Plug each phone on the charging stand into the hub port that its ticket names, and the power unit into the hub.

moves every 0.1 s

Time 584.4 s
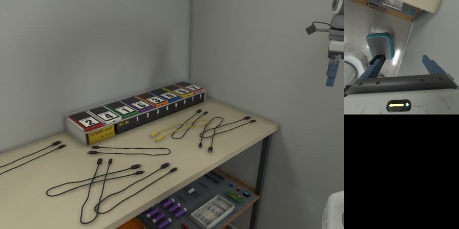C525 R629573475500600499545501589110e620486387

R500500500500500500460
R497501501500499500460
R492502502500498500460
R481505505500495501460
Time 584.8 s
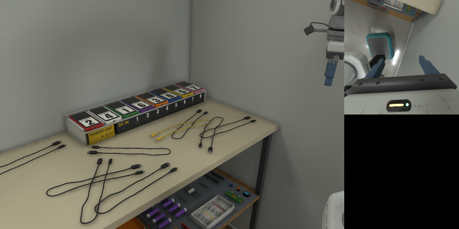C525 R627574476500600499544501590087e619486388

R469508509501492501460
R459511512501488502460
R451513514501486502460
R448514514500485503464
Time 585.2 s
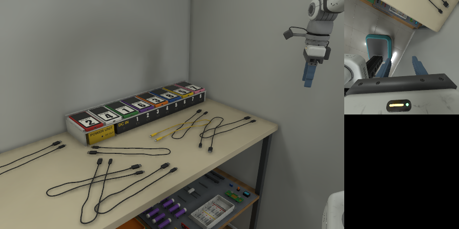C525 R610578481498600500528501596051e617487392

R446513514501485503500
R447513515501485503500
R448512515501485502500
R449512516500485503500
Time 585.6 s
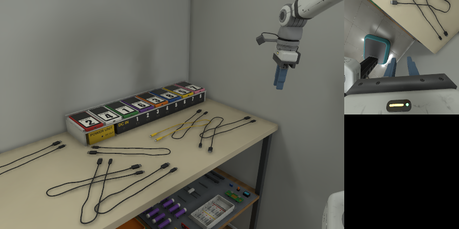C525 R589584487495600500508501600028e611490401

R448512515500485503500
R448513514500485503500
R448513513500485503500
R449514513500485503500
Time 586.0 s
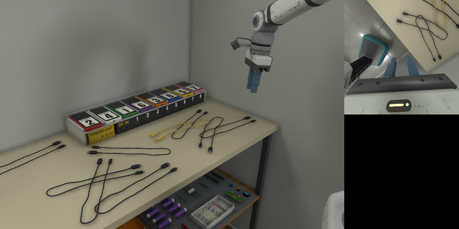C525 R571588491492600498489501599028e603495410

R449516513500485503500
R449516513500485503500
R450516513500485503500
R450514514500485503500
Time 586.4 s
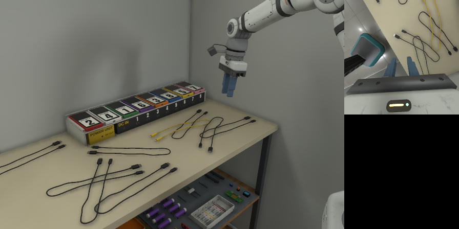C525 R551594497490599495469501595028e593503420

R449513515499485502500
R447513516499485502500
R446513515499485503500
R450512512499487503500
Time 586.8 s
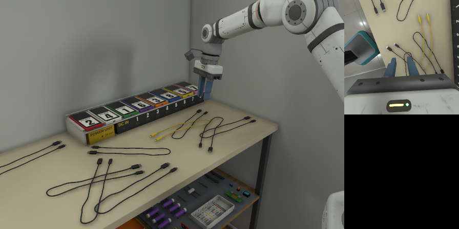C525 R527600503488599491447501585028e581516430

R456509510499488502500
R467507508500490502500
R477505506500493501500
R488502503500497501500
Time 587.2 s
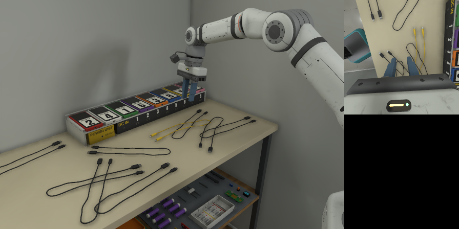C525 R515603506488599489437501578028e573527436

hold
hold
hold
hold
hold
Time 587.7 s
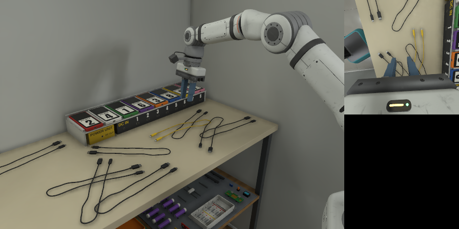C525 R514603507487599489437501578028e572529436

R499500499
B500500498
R499499498500499500500 B500500497
R499499498 B501500494
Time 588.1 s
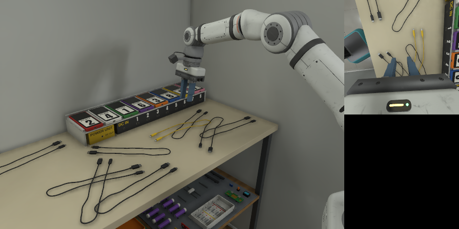C525 R514603506487599489437501577028e572528436

B501500492
R499500499 B501500489
R500500498 B501500487
R499499496500499500500 B501499485
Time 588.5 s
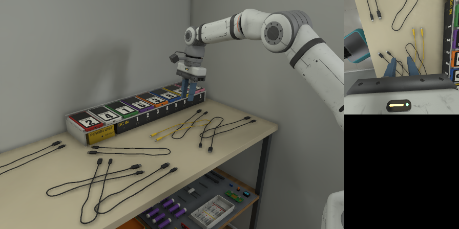C525 R515603507487599489437501578028e572528436

R496500495 B501499483
R493500494500498500500 B501498482
R491500492 B501498481
R490500491500498500500 B502498480
